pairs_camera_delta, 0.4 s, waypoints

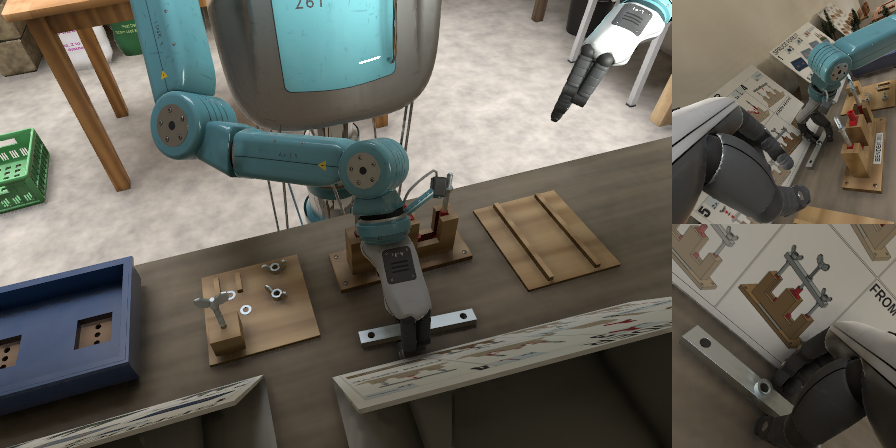R 92 138 622, 6 69 72, 19 70 -69, 33, tips 15 23 124, 21 71 125, 4 70 125. L 297 -153 616, -30 73 62, 53 -41 74, 11, tips 15 -29 124, 15 -65 125, 6 -44 74. Base. Camera 565, -6 -69 -72

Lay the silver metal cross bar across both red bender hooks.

R: position x=+0 y=+1 z=+1 rotation rx=+0.1 ry=+0.0 rz=+0.0 grip=-11 thumb thumb_x=+0 thumb_y=+6 thumb_z=+0 index index_x=+0 index_y=-7 index_z=+0 middle middle_x=+0 middle_y=-4 middle_z=+0 | L: position x=+0 y=+0 z=+0 grip=-1 thumb thumb_x=+0 thumb_y=+0 thumb_z=+0 index index_x=+0 index_y=+0 index_z=+0 middle middle_x=+0 middle_y=+0 middle_z=+0 | base forward=+0 left=+0 turn_left=+0.0
